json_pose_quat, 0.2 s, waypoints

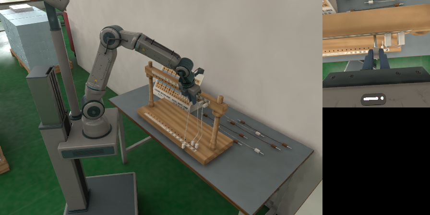R 580 -69 334, 29 18 -94, 53 -85 0, 13. Base. Camera 285 -1073 977, 11 83 -55, 99 -13 0
{"arm": {"position": [0.580, -0.069, 0.334], "rotation": [0.050, -0.946, -0.272, -0.167], "gripper": 0.013}, "base": [0.000, 0.000, 0.000]}

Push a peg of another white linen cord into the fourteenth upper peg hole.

{"arm": {"position": [0.583, -0.067, 0.334], "gripper": 0.000}}
